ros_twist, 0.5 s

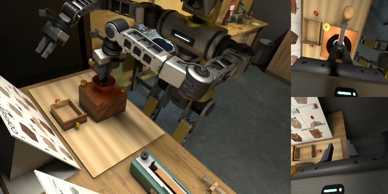R 522 -381 166, 67 0 -74, 0 -100 0, 42. L 412 -107 174, -2 -27 -96, -100 5 0, 17. Base. Camera 854 452 643, -63 -49 -61, -70 70 16

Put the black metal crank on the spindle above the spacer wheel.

right_twist: {linear: {x: 0.004, y: 0.024, z: -0.013}, angular: {x: 0.01, y: 0.01, z: 0.15}}
right_gripper: {position: 0.043}
left_twist: {linear: {x: 0.000, y: 0.000, z: 0.007}, angular: {x: 0.00, y: 0.00, z: 0.00}}
left_gripper: {position: 0.032}
cmd_vel: {linear: {x: 0.000, y: 0.000}, angular: {z: 0.000}}
